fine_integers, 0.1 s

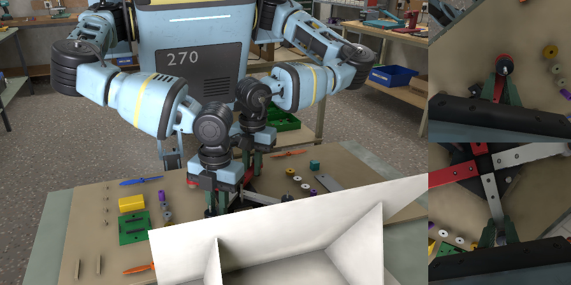R 530 -72 46, 0 0 -100, 69 72 0, 19. L 392 61 45, 0 0 -100, 70 72 0, 19. Base. Camera 1126 -220 525, -87 21 -45, 26 96 -4
52984,-7203,4627,-11745,-29118,15,1877,39222,6147,4457,-11829,-29076,42,1877,0,0,0

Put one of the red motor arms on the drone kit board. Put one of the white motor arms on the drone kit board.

52966,-7233,6514,-11811,-29090,-33,927,39191,6290,6264,-11822,-29086,43,866,3,3,2
